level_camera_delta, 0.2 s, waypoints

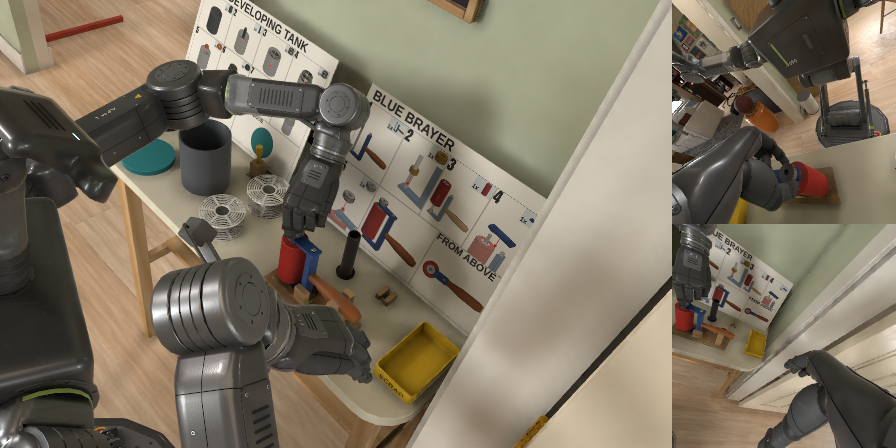R 46 578 327, 0 100 0, 90 0 44, 96, tips 15 -12 123, 21 106 124, 4 106 125, -13 107 122, -28 104 102. L 40 735 687, 0 100 -1, 39 0 92, 13, tips 17 -27 124, 16 -65 126, 7 -45 63, -10 -42 56, -22 -41 51. Base. Camera 887, 11 72 69, 99 -15 0

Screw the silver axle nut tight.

R500500501499500500500t500500500i500500500m500500500r500500500 L500501500500500500502t499502500i500499500m500500500r500501501l501501500 B500501500
